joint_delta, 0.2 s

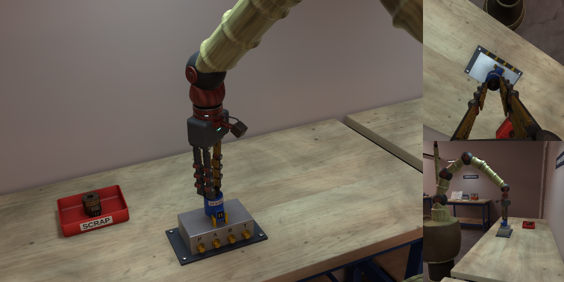R joints 1 16 27 89 0 46 -14, 627 -10 150, 2 0 -100, -23 97 -1, 30. Torso joints 250. Camera -47 556 720, 68 -58 -46, -67 -74 -5

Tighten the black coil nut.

R501501498501506515584489
